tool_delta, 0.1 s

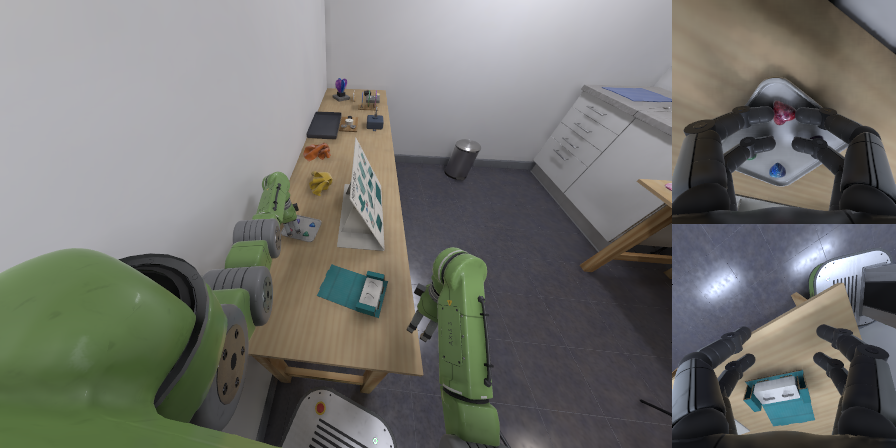R 245 642 233, 0 100 0, -57 0 -82, 72, tips 18 -44 146, 18 44 146, -18 44 147, -18 -44 147. L -186 735 647, 10 99 5, -34 -1 94, 20, tips 18 18 130, 18 -18 131, -18 -17 131, -18 17 130. Base. Head 24 47. Camera 739, 0 74 68, 100 0 0

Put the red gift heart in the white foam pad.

R500500500500500500501t500499500i500500500m500501500r500500500 L500498503501500500496t500502500i500505500m500505500r500495500 B500500500
